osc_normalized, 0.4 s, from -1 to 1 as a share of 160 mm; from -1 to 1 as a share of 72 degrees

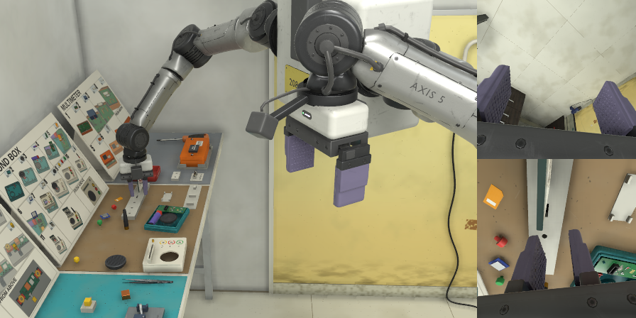R 343 -529 52, 0 0 -100, -97 23 0, 29. L 367 441 531, 0 0 -100, 0 -100 0, 94. Base. Camera 737 947 847, -40 -81 -42, -89 46 -2

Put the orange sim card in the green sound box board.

[0.200, -0.305, -0.013, -0.001, 0.003, -0.434, 0.39, 0.000, 0.000, 0.000, 0.000, 0.000, 0.000, -1.00, 0.000, 0.000, 0.000]
